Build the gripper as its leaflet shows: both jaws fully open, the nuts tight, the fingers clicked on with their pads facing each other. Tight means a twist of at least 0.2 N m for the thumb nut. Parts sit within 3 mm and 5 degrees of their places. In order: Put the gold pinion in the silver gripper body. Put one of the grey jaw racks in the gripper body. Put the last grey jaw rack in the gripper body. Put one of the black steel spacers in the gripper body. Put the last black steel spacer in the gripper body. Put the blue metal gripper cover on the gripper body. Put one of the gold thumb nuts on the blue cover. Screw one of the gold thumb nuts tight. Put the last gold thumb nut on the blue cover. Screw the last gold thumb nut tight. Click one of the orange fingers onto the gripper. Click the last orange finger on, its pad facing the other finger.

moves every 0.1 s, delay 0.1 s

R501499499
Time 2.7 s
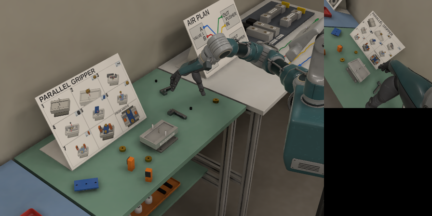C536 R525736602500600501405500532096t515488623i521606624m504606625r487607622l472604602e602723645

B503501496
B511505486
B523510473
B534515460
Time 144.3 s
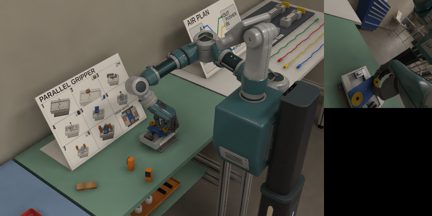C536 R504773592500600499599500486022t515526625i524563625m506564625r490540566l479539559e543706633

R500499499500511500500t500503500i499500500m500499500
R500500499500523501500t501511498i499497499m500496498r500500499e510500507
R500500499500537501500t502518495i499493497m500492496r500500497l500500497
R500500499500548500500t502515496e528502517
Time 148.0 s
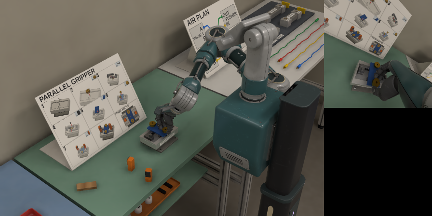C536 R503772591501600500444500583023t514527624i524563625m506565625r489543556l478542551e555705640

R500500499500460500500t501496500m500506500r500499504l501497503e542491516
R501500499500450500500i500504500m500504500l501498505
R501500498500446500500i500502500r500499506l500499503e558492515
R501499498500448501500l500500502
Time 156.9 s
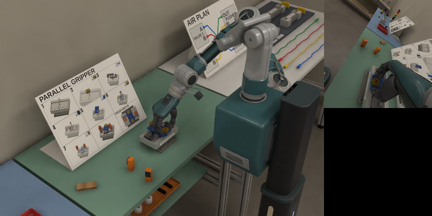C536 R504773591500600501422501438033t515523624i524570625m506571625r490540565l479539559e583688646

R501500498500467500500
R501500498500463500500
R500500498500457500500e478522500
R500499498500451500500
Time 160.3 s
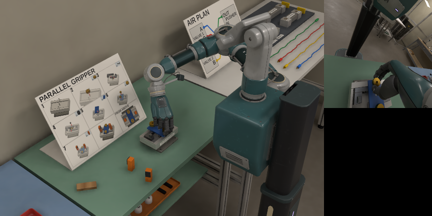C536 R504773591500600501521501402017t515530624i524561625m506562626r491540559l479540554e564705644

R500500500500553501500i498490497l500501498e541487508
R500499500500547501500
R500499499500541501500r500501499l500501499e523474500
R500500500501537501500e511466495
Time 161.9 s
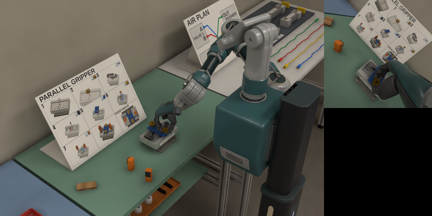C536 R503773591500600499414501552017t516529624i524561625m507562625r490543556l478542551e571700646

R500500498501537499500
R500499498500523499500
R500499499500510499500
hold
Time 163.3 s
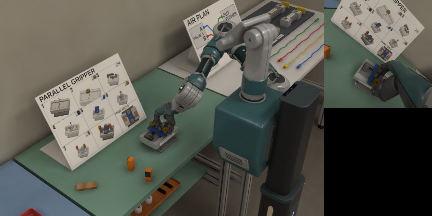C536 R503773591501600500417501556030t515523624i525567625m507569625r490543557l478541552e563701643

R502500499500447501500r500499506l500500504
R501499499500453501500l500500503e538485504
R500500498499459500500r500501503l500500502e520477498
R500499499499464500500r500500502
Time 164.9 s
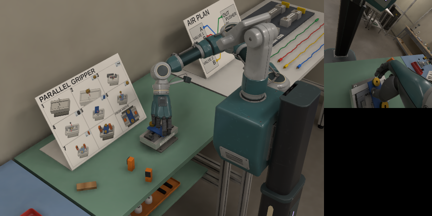C536 R504773591499600500516500401034t515522624i524571625m507572626r490540566l479539560e570704646

R501500499501446500500
R500500499501445500500e458498479
R500500500501445500500
R500500500502453500500e470496481
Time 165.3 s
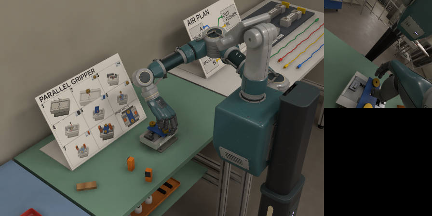C536 R504773591499600498582500443034t515522624i524571625m507572626r490540566l479539560e552705639

R500501499502464500500
R500500499502477500500
hold
hold
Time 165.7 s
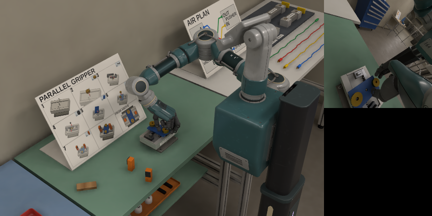C536 R504773591500600499599500486034t515522624i524571625m507572626r490540566l479539560e543704633

hold
R500500499
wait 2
Rt500503500i500498500m500496500
R500501499t500505500i500496500m500494500
hold
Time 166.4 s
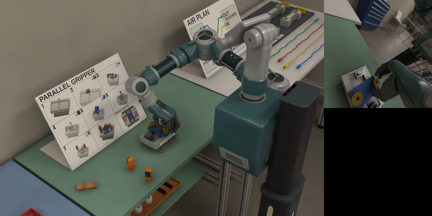C536 R504773592500600499599500486031t515524624i524570625m507569626r490540566l479539560e543704633

Rt500504500i500496500m500494499
Rt500504500i500496500m500494499
Rt500504500m500495500
Rt500499500i500496500m499500500
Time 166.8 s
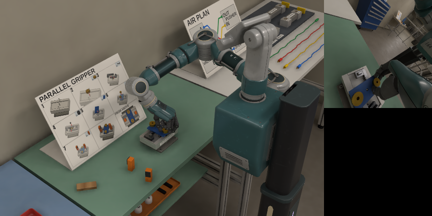C536 R504773592500600499599500486021t515528625i524564625m507564626r490540566l479539560e543704633

R500499498500501500500
R500500499500511500500t500502499i500501500m500498499
R500500499500523500500t501512497i499497499m500493498r500500499l500500499e511501508
R501500499500537501500t502520494i499492497m500489496r500500497l501500497
R501500499500548501500t502520494i499491497m499489496e530504519
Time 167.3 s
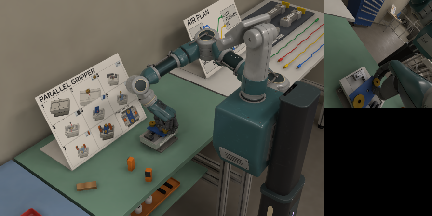C536 R504773592500600499595500469020t515529624i524563625m507564625r490540566l479539559e545704634

R501500499499553500500r500500497l501501497e536501520
R500499499499554500500t503521493i498491497m499488495r500500497
R500499499500554500500t504523492i498490497m500487494r500500497l500500498e543500518
R500500499500555500500t504524491r500500497l500500498
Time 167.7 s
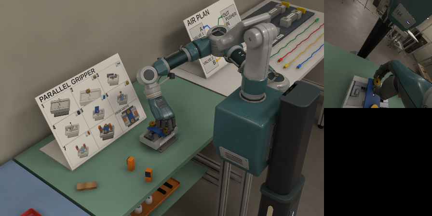C536 R504773591499600500549500413017t514530624i524562625m506563625r490540562l479540556e559705642

R500500499500555501500r500500497l500500498e545491512
R500499499500553501500i498489496l500501498
R500499499500547501500e533482504
R500499499500541501500t504523492m499486494r499501498l500501498e523474500
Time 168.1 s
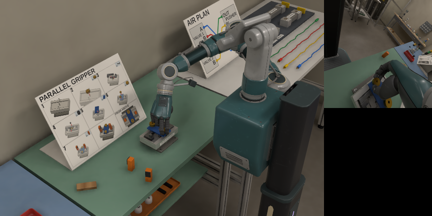C536 R504774591500600501472501404017t515531624i524562625m507563625r491540558l479540553e577701648

R499500500500537501500e511465495
R499499500500531501500
R500499499500525500500r500502499l500501499e499472492
R501500499500523500500e502490497
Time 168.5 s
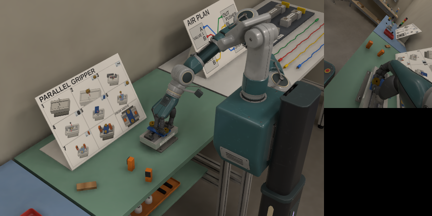C536 R504774591500600501426500433017t516531624i524563625m507562625r490541557l478541551e582688646

R501500498500523500500t501521493i498490497m499488495e509511505
R501500498500526499500t500516495i498492498m499491496r500501500
R501500498500531499500
R500500498500535500500t501517494m499489495
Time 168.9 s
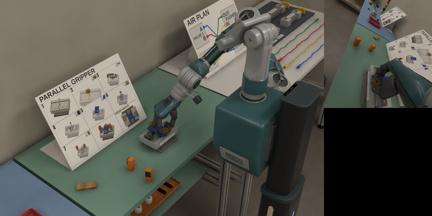C536 R504774591501600500407501463017t515531624i524563625m507563625r490542556l478542551e584689646

R499500499500541500500t502520494i499490497m499488495
R499500499501548500500t503522492i498489496m499487494
R499500499501553500500t503523492i498488496m499486494e452510492
R499500499500554500500t503524491i498489496
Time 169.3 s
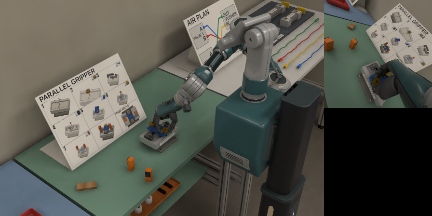C536 R504773591501600500403501522017t515531624i524562625m506563625r490543556l478542551e577699647

R499500499501548500500e449507483
R500499500501538499500
R500499500501525499500
hold
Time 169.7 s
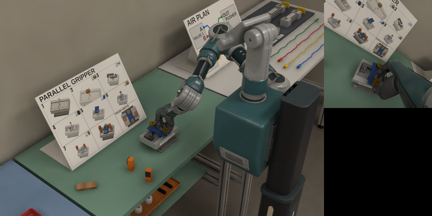C536 R503773591500600500439500579017t514530624i524561625m506562625r490543556l478542551e557702641

hold
hold
Rt502513497i499495499m500494498
R500498500t499500500i500499500m500499500
Rt500499500i500501500m500501500
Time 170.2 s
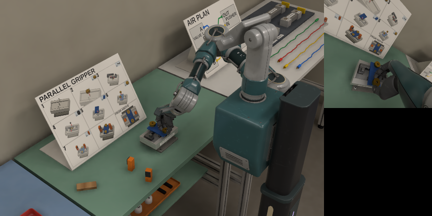C536 R503773591500600500447500585017t514530624i524561625m506562625r490543556l478542551e554703640

R500499499500499500500t500499500i500502500m500502500
R501500498500491500500t500500499i500503500m500503500
R501500498500480499500t500499500i500503500m500503500e519492509
R501500499500468499500t501495500i500506500m500506500r500500503l500499503
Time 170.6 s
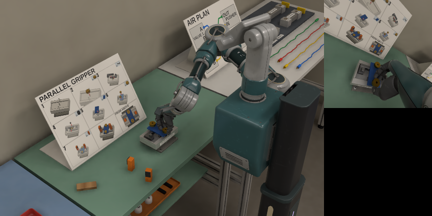C536 R503773591500600500442500582022t514527624i524564625m506564626r490543556l478542551e555703640

R500499499500459500500r500499504
R501500499500455501500t501497500i500504500m500504500r500498507l501498506e551494515
R501500498500454501500l500499503
R501500498500454500500r500501503l500500503
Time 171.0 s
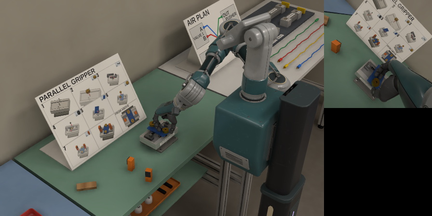C536 R503773591501600501408500539033t515522624i524570625m506570626r490541561l478540554e571699646

R501499499499456500500r500500502l500500502e532485502
R500499499499464500500i500501500r500500502
R499499499499474501500
R499499499499486501500r500499501l501500501
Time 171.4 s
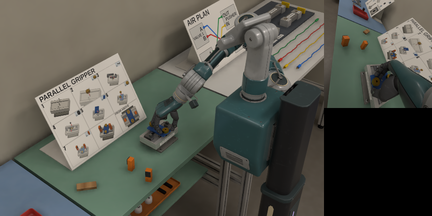C536 R504773591501600501402501478034t515522624i524570625m506571625r490541565l478540558e584694647

R500499499500495501500r500499501
R501499499500499500500
Rl500499501
hold
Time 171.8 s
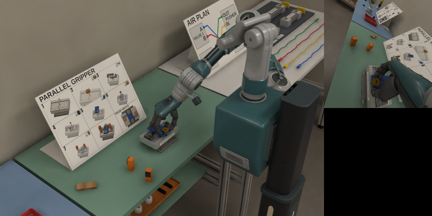C536 R504773591500600501406500465034t515522624i524571625m506571625r490540566l479540559e585691647

hold
R500501498t500505500i500496500m500495500
hold
R500501498t500505500i500496500m500495500
Rt500505500i500496500m500495500
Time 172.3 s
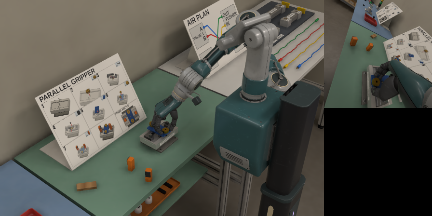C536 R504773591500600500406500466027t515526624i524568625m506567625r490540566l479539560e585692647

Rt500504500i500496500m500495500
Rt500499500i500496501m500497500
Ri500496500m500500499
R500500499500502500500t501509498i499498499m500496498
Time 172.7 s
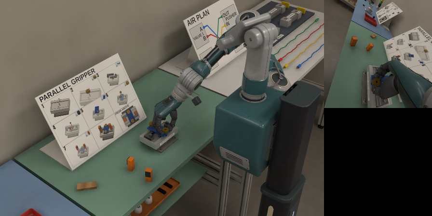C536 R504773591500600500406500466021t515528625i524564626m506564626r490540566l479539560e584692647

R501500499500509500500t502523493i498492496m500489495r500500498l500501498
R501500498501519500500t503527491i498489496m500487495r500500497l501500497
R500500498501531499500r500500497l501501497e489515502
R499500498500541500500t504525491i498487496m499486494r500500497l501501497
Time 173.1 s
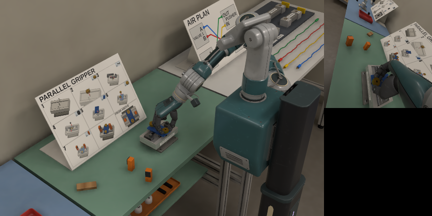C536 R504774591500600501402500479018t514531624i524563625m507563625r490540564l479539558e584695648

R499500499500546500500t505528488i497487495m498483492r500500497e466511496
R499500499500546500500t508532486i497486495m498482492r500500497l500500498
R499500499500546500500t508530487i497487495m499483492r500500497l500500498e452507486
R499499500501545500500t508525491i498490497m501487495l500500498
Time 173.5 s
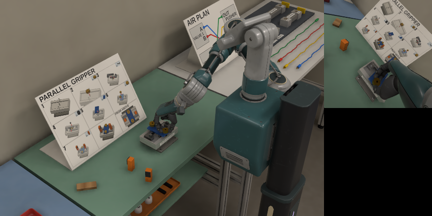C536 R504774591501600500409501541016t511531624i524561625m505562625r490540561l479540555e571700646

R499499500501537499500t510528489i498489496m501485493r500501497l500501498
R500499500501527499500t511532486i498487495m500483492l500501498
R500500500500515500500t513533485i497487495m499482491e488501495
R500500500500506500500r499501499l500501499
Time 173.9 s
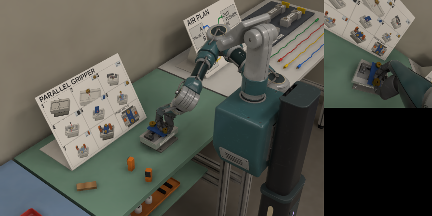C536 R503773591500600500443500582015t509531624i524560624m506563625r491541557l479541552e555704640

Rt514534485
Rr499502499
R500499500500502499500
R500499500500510499500t515534485
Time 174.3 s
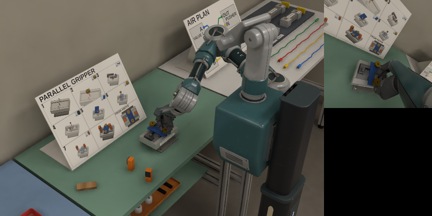C536 R503773591500600500447500585016t510531624i524561624m505562625r490542556l478542551e554703640

R500500500500519499500e484497490
R500500500500523500500e481486487
R501499500500522500500e483480486
R501499500500515499500t516534484
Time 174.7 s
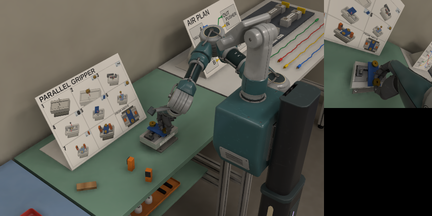C536 R503773591500600500466500594016t509531624i524560624m505562625r490543556l478542551e548701636

hold
Rt516534484i497484494m500486493
hold
Rt512526490i498487496m500490496
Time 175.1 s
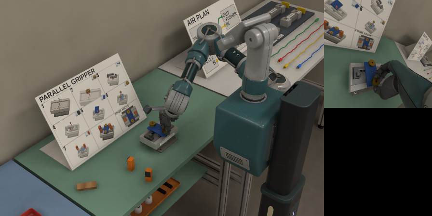C536 R504773591501600500479500598014t511532624i524562625m505559624r490543556l478542551e546698634

Rt504509498i499496499m500497499
Rt500499500i500501500m500501500
Rt500499500
Rt501499500i500502500m500501500
Rt502499500i500503500m500502500
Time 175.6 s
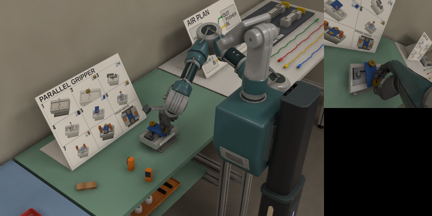C536 R504773592501600500479500598019t509529624i524564625m505561624r490543556l478542551e545698634

Rt503495500i500506500m500506500r500499501l500499501
Rt505492500i500508500m501511500r501497503l500500503
Ri500505500r500498506l500499504
Rt502497500m501505501l501498506
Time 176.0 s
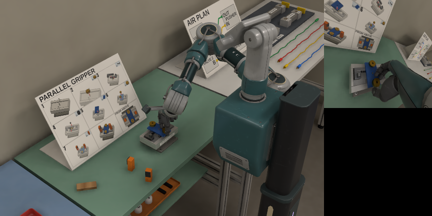C536 R503773591501600500479501598033t513522624i524571625m505570625r490540558l478542553e545698634

Rt501500500r500500503
Rt501501500m500499500r500500502l500500502
Rm500499500r500500502l500500502
Rr500500502
Rr500500502
Rm500501500r500500502l501499501
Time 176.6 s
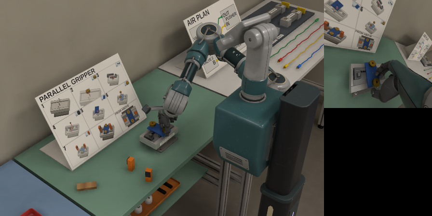C536 R503773591501600500479501598035t515521624i524572625m506572625r490540564l478540559e545698634

hold
R500499499
R500495499
R500488498
R498480492500496500500e500480495
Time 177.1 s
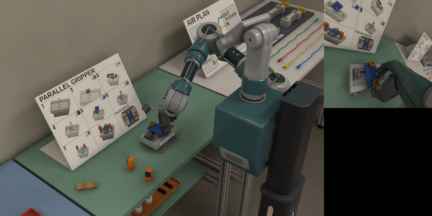C536 R503772592501600500479501598036t515521624i524572625m506573625r490540566l479539560e546698634

R496475484500491500500e497467489
R492483470500483500500e488474483
R488494457500474500500e481488481
R485501450500469500500e476504480
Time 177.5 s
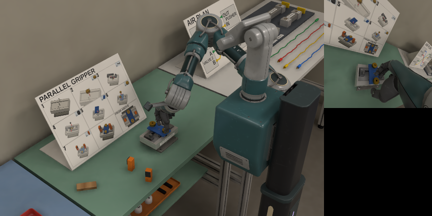C536 R501764583501600500461501592036t515522624i524572625m506573625r490540566l479539560e543688630

R485502447500468500500e476508481
R486502447500468501500
R486501447500468501500
R485501448499468500500
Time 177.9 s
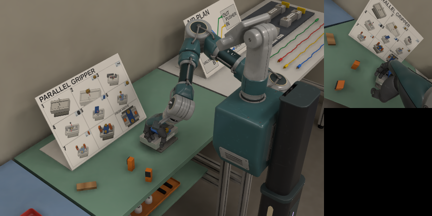C536 R494765561501600501423500564036t515522624i524572625m506573625r490540566l479539560e533689620

R486503451499470500500e485502482
R489511463499477501500
R493519475500485501500
R497520488500493500500
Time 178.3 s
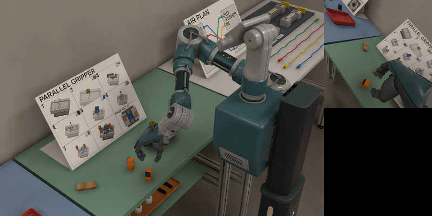C536 R489768543501600501405500530036t515522624i524572625m506573625r490540566l479539560e525690612

R499515496499498500500e497518503
R500508500e500514505
hold
hold
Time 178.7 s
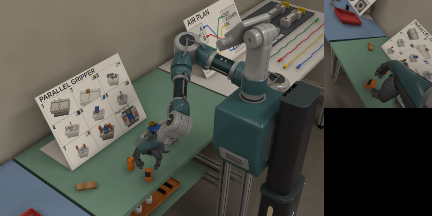C536 R488774541501600500404501526036t515522624i524572625m506573625r490540566l479539560e523697611

hold
hold
R500504499500499500500e500508502
R500509499e500516505
R500514499e499522503
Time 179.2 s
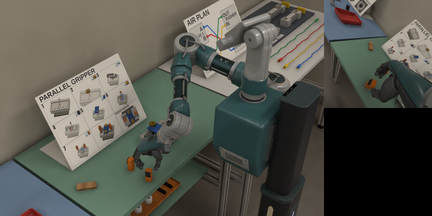C536 R488775541501600500403501526036t515522624i524572625m506573625r490540566l479539560e523698612

R500516499e499521502
R500514499
R501511499
R501506499
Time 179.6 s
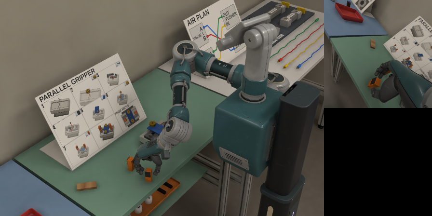C536 R488781541501600500403501526036t515522624i524572625m506573625r490540566l479539560e523706612

hold
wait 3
Rt500504500i500496500m500495500
hold
Rt500504500i500496500m500495500
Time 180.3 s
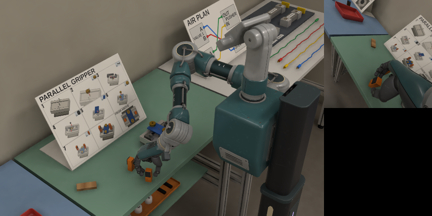C536 R488782541501600500403501526031t515524624i524570625m506570625r490540566l479539560e522707612

Rt500503500i500496500m500495500
Rt500503500i500496500m500495500
Rt500503500i500496500m500495500
Rt500503500i500496500m500495500
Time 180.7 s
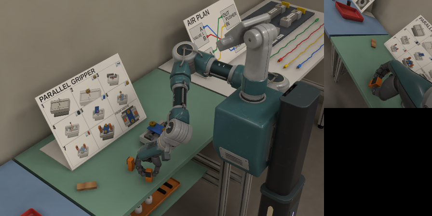C536 R488782541501600500403501526022t515527624i524564625m506564625r490540566l479539560e522707612

Rt500499500i500496500m500499500
hold
Rt500508498i499498499m500496498r500500499l500500499
Rt501517496i498495498m500492497r500500497l500500497
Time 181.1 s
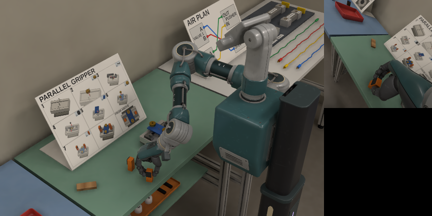C536 R488782541501600500403501526020t515526624i524561625m506562625r490540566l479539560e522707612

Rl501500497
Ri499494498r500500497
R500500499i499493498m499492497r500500497l501501497
hold
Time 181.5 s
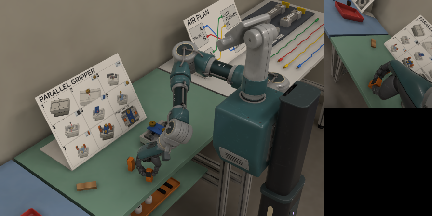C536 R488782541501600500403501526017t515529624i523562625m506561625r490540562l479539557e522707612

Rr500500497l500500498
Rr500501497l500500498
hold
Rm500493497r500501498l500501498
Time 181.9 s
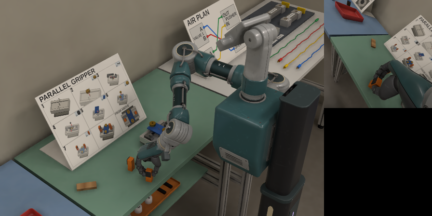C536 R488782541501600500403501526017t515529624i523562625m506561625r490540559l479540554e522707612

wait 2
Rr500501499l500501499
R500499499
R501494500
R501487502r499501499
R503478510500502500500
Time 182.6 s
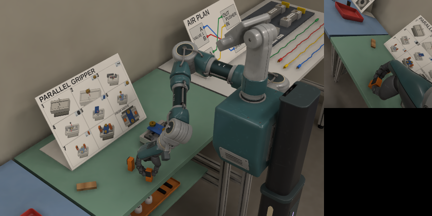C536 R488781541501600500403501526017t515529624i523562625m506561625r490542557l478541551e523707612

R506473522500504500500
R510476535500506500500e527480530
R512482545500508500500e534483533
R513485549501509500500e539487535
